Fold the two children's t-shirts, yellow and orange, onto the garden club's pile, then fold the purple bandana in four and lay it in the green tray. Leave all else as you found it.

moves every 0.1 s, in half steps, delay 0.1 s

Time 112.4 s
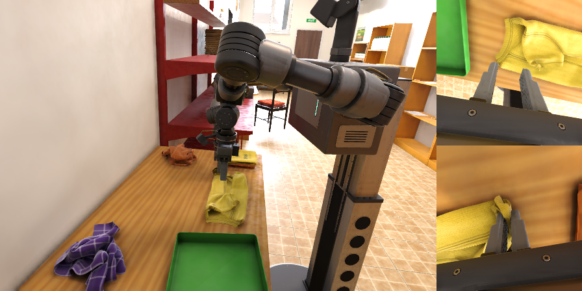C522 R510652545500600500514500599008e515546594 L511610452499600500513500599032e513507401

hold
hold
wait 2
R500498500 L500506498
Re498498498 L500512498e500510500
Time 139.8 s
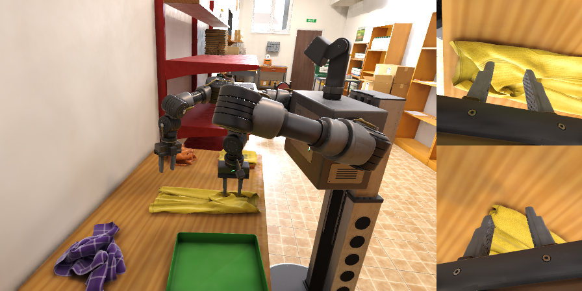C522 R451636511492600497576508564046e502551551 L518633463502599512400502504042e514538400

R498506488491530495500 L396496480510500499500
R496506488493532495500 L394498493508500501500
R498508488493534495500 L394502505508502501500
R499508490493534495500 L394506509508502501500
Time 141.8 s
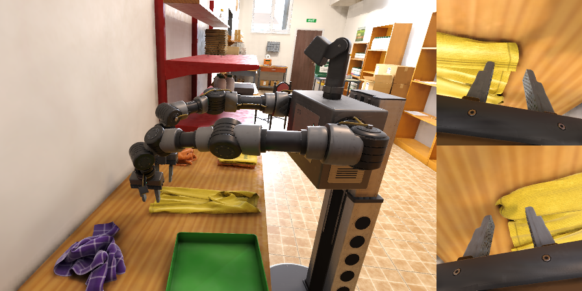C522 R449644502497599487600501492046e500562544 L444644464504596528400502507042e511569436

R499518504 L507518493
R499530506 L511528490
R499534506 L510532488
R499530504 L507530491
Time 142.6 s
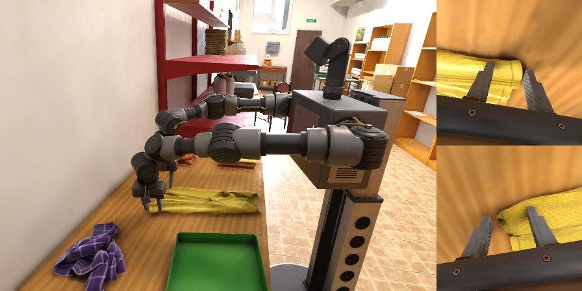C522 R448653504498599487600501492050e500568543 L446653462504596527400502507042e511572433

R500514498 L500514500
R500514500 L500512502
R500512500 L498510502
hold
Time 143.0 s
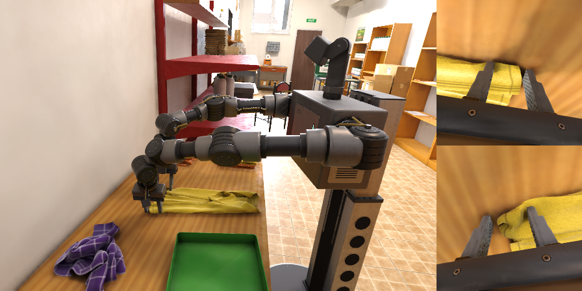C522 R448655503498599486600501492050e501570543 L446655462504596527400502507042e511574434

hold
R500508502
hold
L500502500500500500497
L500502500500500500490
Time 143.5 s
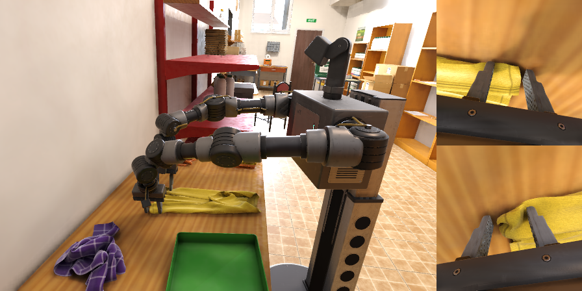C522 R448655503498599486600501492050e501570542 L446656463504596528400502507043e511575435

hold
L498502500500500500509
hold
R500508500500500500494 L498502500500500500504
hold
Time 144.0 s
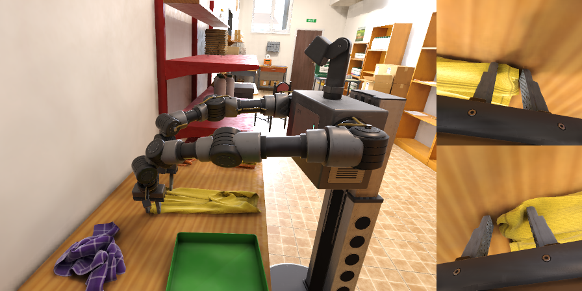C522 R448655503498599486600501492050e501570542 L446656463504596528400502507034e511575435

hold
hold
R498508502500500502490 L498502500500500500492
R498508502500500502490
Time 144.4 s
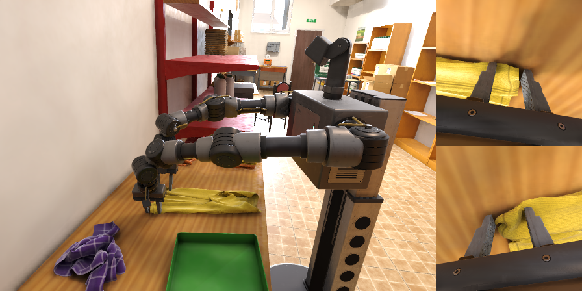C522 R449655503498599486600500492044e501570542 L446656463504596528400502507037e511575435

R496508503500500502503 L498502500500500500503
hold
R496508503500500502493 L498502500500500500496
R498508502502500502490 L500502500
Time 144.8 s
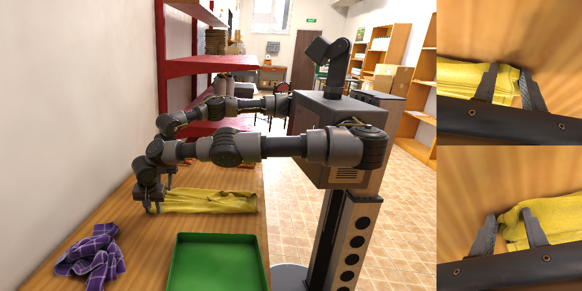C522 R449655503498599486600501492037e501570543 L446656463504596528400502507032e511575435

R498508502502500502490
hold
R496508501500500500504
hold
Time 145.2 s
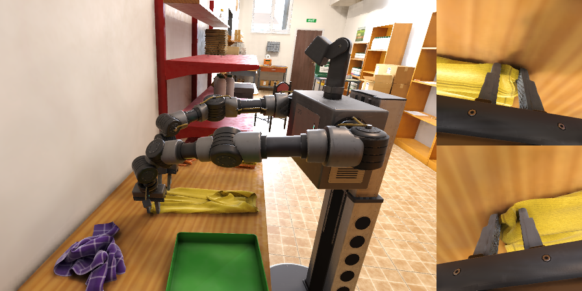C522 R449655503498599487600501492028e501570542 L446656462504596528400502507025e511575434

hold
R500508502500500502490 L498502500500500500494
R500508502500500502490
R498508502500500500490 L498502500500500500490
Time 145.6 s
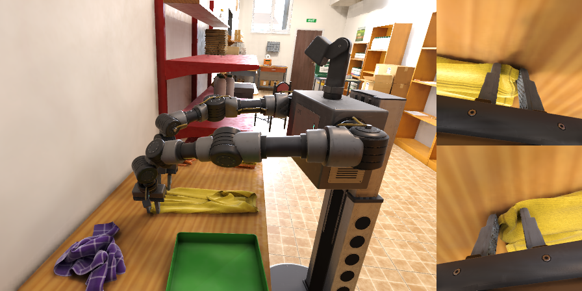C522 R449655503498599486600501492031e501570542 L446656463504596528400502507021e511575434

R496508501500500500503
L498502500500500500510
hold
hold
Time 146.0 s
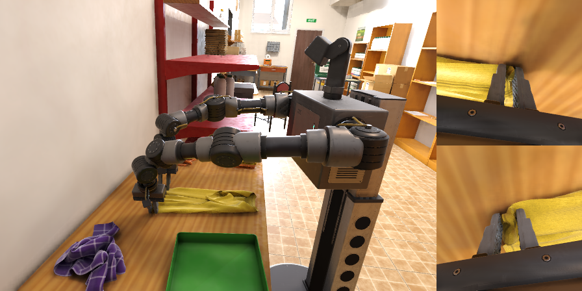C522 R449655503498599486600501492025e501570542 L446656463504596528400502507012e511575434

hold
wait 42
R500508500500500502490 L500502500500500500491
R500508500500500502490
R500508500500500500490
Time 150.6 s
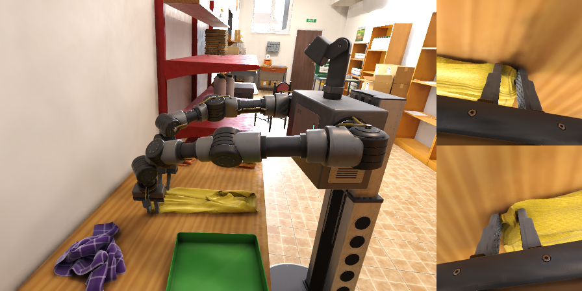C522 R448655503498599486600501492025e501570542 L446656463504596528400502507021e511575434

L498502500500500500503
R498508502500500500503
hold
R496508503500500502495 L498502500500500500495
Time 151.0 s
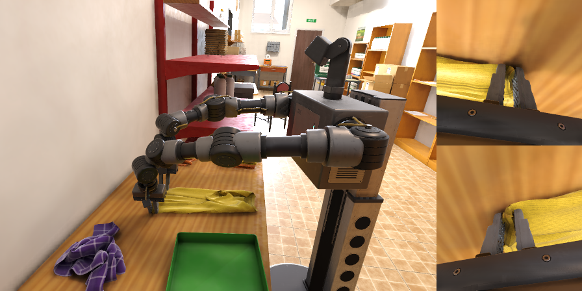C522 R449655503498599486600501493016e501570542 L446656463504596528400502507015e511575434

R498508500500500502491
hold
hold
R498508500500500500496 L498502500500500500497
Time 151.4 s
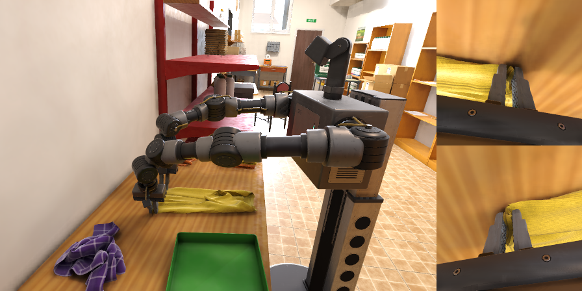C522 R449655503497599486600502493011e501570543 L446656463504596528400502507010e511575434

L498502500500500500497
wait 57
L498504500
hold
L498504500
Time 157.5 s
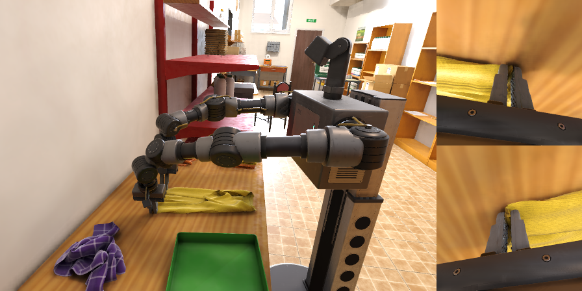C522 R449655503498599486600501493007e501570543 L446656463504596528400502507007e511575434

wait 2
R502498502 L502496500
R508488501 L508488501
R518472499 L518474501
R528456498 L531458502
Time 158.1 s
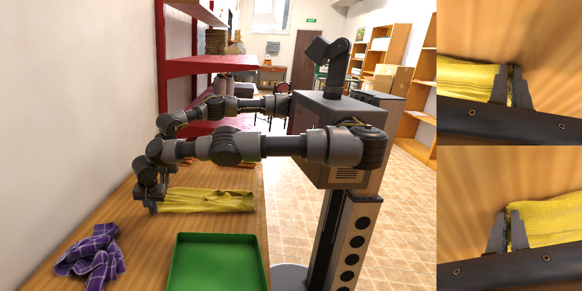C522 R449655503498599486600501493007e501569544 L446655463504596528400502507007e511573433

R540446498e501452548 L540448498498500498500
R544446498e504446544 L546446500
R548448499e506448542 L551446501
R548452497e507452537 L553446501
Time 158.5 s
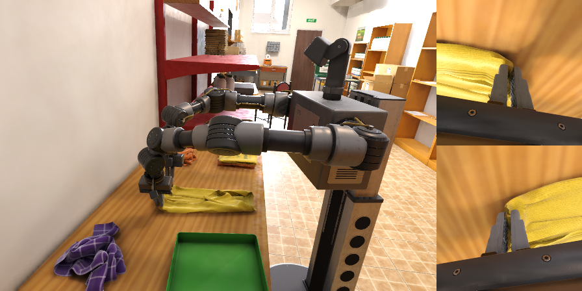C522 R456645503497599486600502493007e501561553 L453646463504596527400502507007e509561422

R552456499500498498500e509458537 L557450502
R556456498498498500500e511454539 L561452504500498500500
R558456498e511456533 L561456504e508476442
R558458498e512458531 L559458504
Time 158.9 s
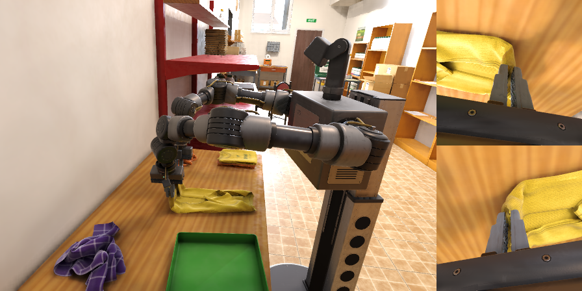C522 R466636503497599486600502493007e503553561 L464636463503596527400502507007e510552408

R558462498500498498500e510474525 L559462502500500498500
R559468500e510480525 L559468502
R561474500e509482523 L563476501
R564484497e511474519 L567486501500498498500
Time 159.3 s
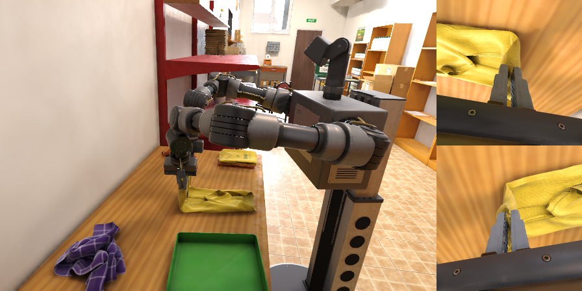C522 R477629502497599485600502494007e505546566 L476628464503596526400502506007e512547399

R568496495498498500500e510474513 L571496500
R570504494 L573504500
R570514496 L573512500
R568520497500498498500 L569518502498500498500
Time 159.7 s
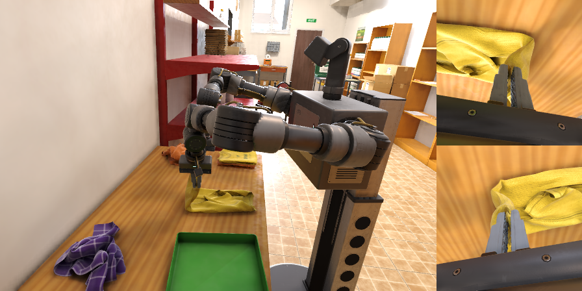C522 R490627502496599485600503495007e507542569 L489627464503596526400502505007e513547392

R564524497 L567522501498498498500
R566526499 L567526501
R564528499 L565528501
R564530497498498500500 L565532501
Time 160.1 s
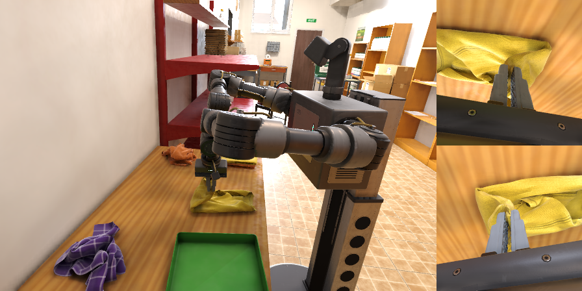C522 R503632501497599485600502495007e506545570 L502631464503597525400502504007e513550389

R560534496 L561534502e498518498
R558538496e491524479 L561538502
R556540496500498498500e490524475 L559538502498498498500
R556540496 L559540502
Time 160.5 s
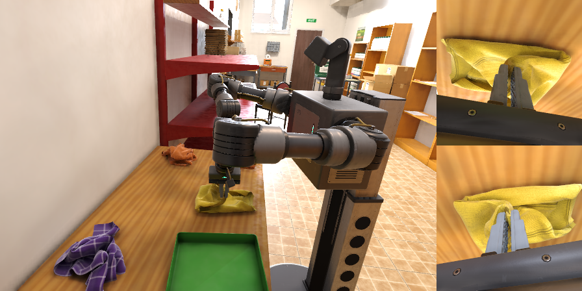C522 R515638501497599484600503496007e504550568 L514638465503597525400502504007e513554388

R558540496 L561538504
R558538498 L561538504
R552532499498498500500 L555532500
R546526500 L546528500
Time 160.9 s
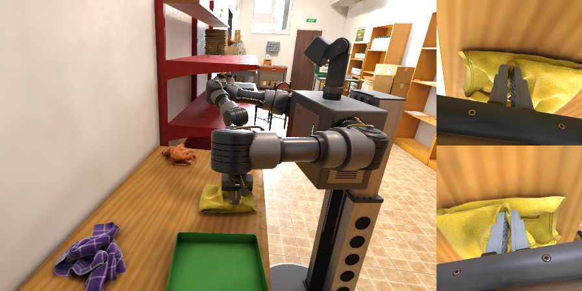C522 R526646500497599484600502497007e502556562 L526645465504597524400503503007e512561391

R534518499 L535518501
R524512499 L524512501
L514506500
hold
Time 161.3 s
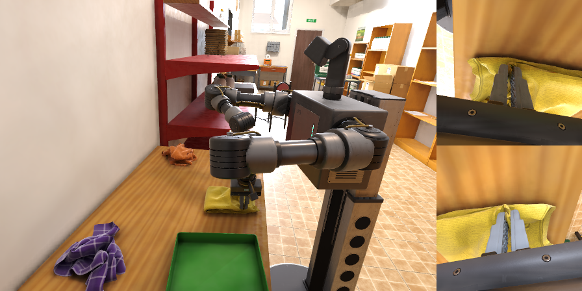C522 R533650500497598483600502498007e501560557 L533650465504597524400503503007e511565394

hold
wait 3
L502498500500498500500
hold
hold
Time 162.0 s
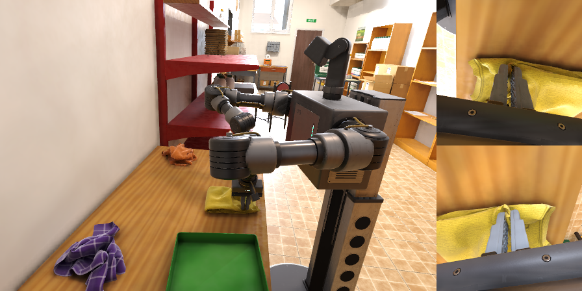C522 R534650500498598483600502498007e501561557 L534650465504597524400503503007e511565394

hold
hold
R507504505501500506500 L503502494501500506500
R511506509502502512515 L507504491501500510515
R511504507 L507502491501500508500
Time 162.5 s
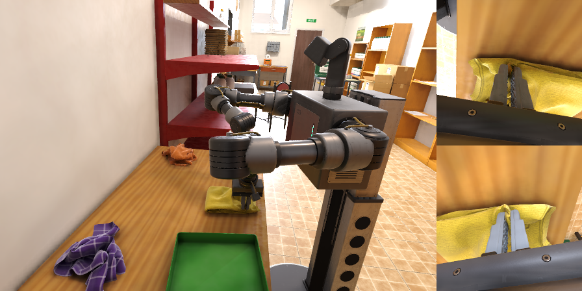C522 R534650500496598483600503497007e501561556 L534650465502597524400502502007e511565394

hold
hold
hold
R500500500
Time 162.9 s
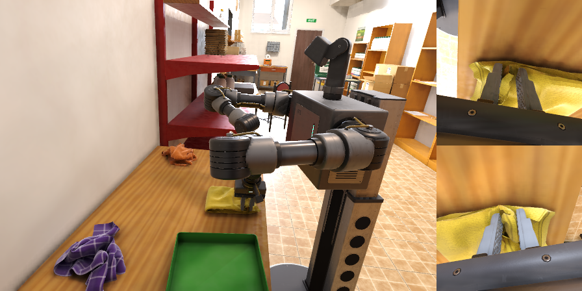C522 R535651501492598483600507497022e501561552 L535650464499597525400498502022e511565394

L502500500
R510498497500498498500 L508500499500500498500
R518498498499498494500 L516500500499500494500
R528498496498498488500 L527496502498502488500
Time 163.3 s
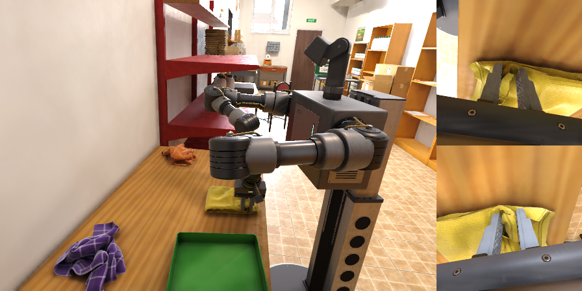C522 R536651501493598483600507497022e501561552 L536650464499597525400499502022e511565394

R529494494498500482500 L531492502498502482500
R525484492497498480500 L526486500497502480500
R520476495497498478500 L520478499497502478500
R512470496498498482500 L512470498498502482500
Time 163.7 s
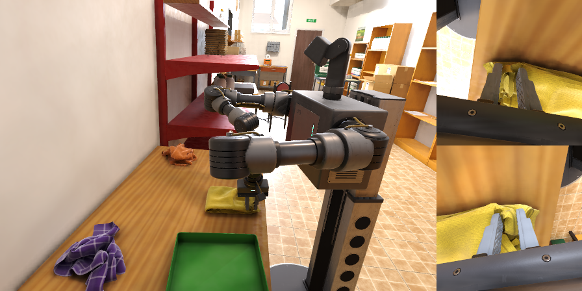C522 R541649500503598482600497498022e501561555 L541649464509597523400509503022e511565394

R506468499498500486500 L506468499498502486500
R504470499499500490500 L502470500499502490500
R502476500499500494500 L502478500
R502486500 L500486500
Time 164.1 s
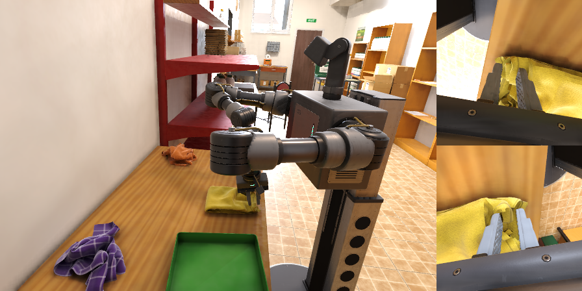C522 R543644499513597481599487499022e502557561 L542643464519596522402519504022e511561392

hold
hold
hold
R492494499500500500506 L490494499500500500505
R480486501500500502518 L476488499500500502518
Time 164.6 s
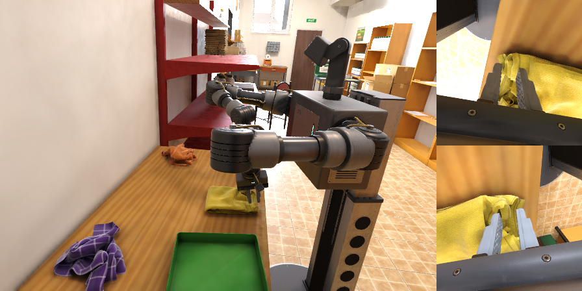C522 R543642499514597481599486499022e502556562 L542641464520595522402520504022e511560392

R464476501 L455478498e507470489
R450472503501502504522 L441472496501500504522
R436470503e513462533 L425470496501502504500
R426474504500502502500 L417476501501502504500
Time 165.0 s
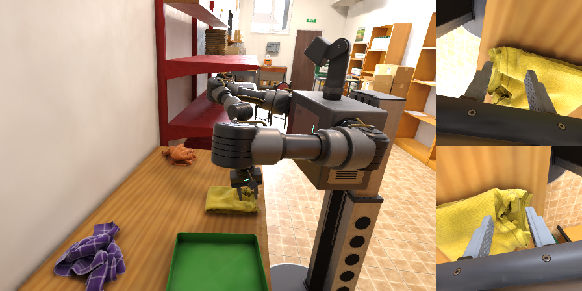C522 R537638500512597481599487499051e504552565 L535638463519596522402518505051e512555390

R417484501500502502500 L412488508
R415496500500502500500 L411498514500502502500
R415508498500502498500 L415508516500502500500
R415518498 L421514513500502498500
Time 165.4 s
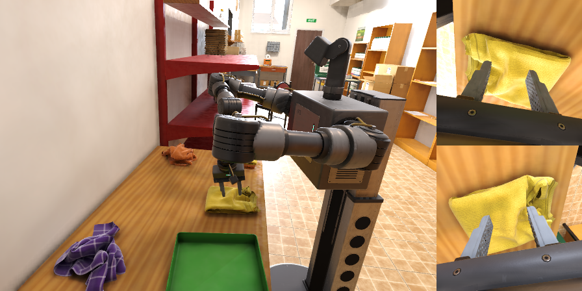C522 R521634500511597481599488497051e506548571 L518635465518596522402517506051e513552390

R425524496500502498500 L433520509
R437524497500502498500 L445522508500502498500
R455520498500502498500 L460520506
R469514498 L473516506
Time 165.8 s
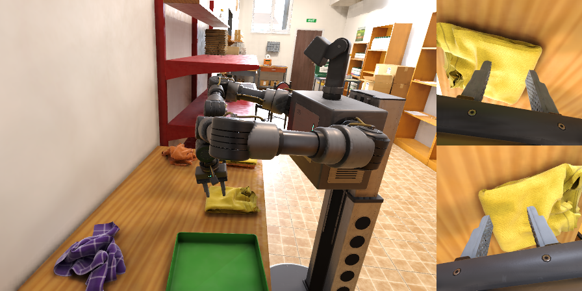C522 R506638499513597480599486496051e505552571 L504638467520596522402519507051e511554396

R486508498500500500500 L486508504500500500500
L496504501
L500500500
hold
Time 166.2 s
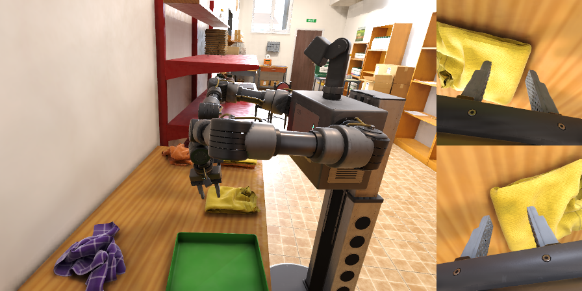C522 R502640499514597480599485496051e504554570 L501640468521595521402520508051e510556399

hold
R500510502 L500510500
R498524502e498512498 L500524498
R499540504e497520496 L498540498
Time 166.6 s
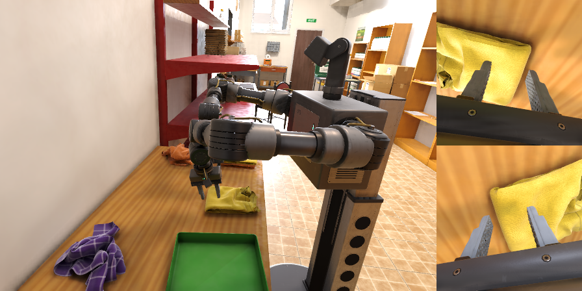C522 R502642499514597480599485496051e504554570 L501641467521596521402519508051e510556399

R497546505 L498544500
R499542504 L498540500e497520505
R498526500 L500526498
R502520500500500500500 L500520498
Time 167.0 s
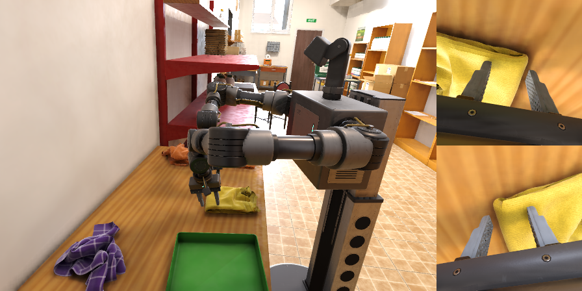C522 R502650500514597480599485496051e504558569 L500649467521595521402520508051e510561400

R502518500 L500518500
R502518500 L500518500
R500516500 L500516500
R500514502 L500514500
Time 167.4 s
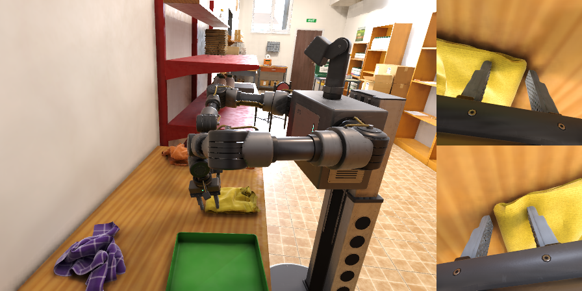C522 R502653500514597481599485496051e504561569 L500653467521595521402519508051e510563400

R502510502 L500512500
L500508500
R500502500
hold
